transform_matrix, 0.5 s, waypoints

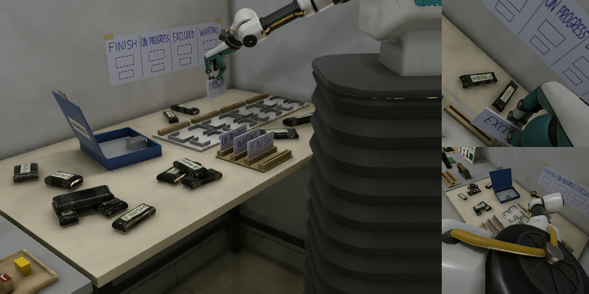R 373 -676 134, 4 -2 -100, 85 -53 4, 0, tips 15 38 124, 23 51 125, 7 51 125, -10 43 56, -22 42 51. Base. Camera 293 804 476, 4 -93 -37, -100 -4 -3
matrix: 0.527 0.849 0.039 0.373 0.850 -0.527 -0.016 -0.676 0.008 0.042 -0.999 0.134; gripper: 0.000; thumb: 0.015 0.038 0.124; index: 0.023 0.051 0.125; middle: 0.007 0.051 0.125; ring: -0.010 0.043 0.056; little: -0.022 0.042 0.051
base: 0.000 0.000 0.000

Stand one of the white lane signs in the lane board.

matrix: 0.631 0.773 0.067 0.328 0.776 -0.629 -0.047 -0.752 0.006 0.081 -0.997 0.093; thumb: 0.018 0.056 0.117; index: 0.021 0.041 0.121; middle: 0.005 0.042 0.121; little: -0.021 0.041 0.052
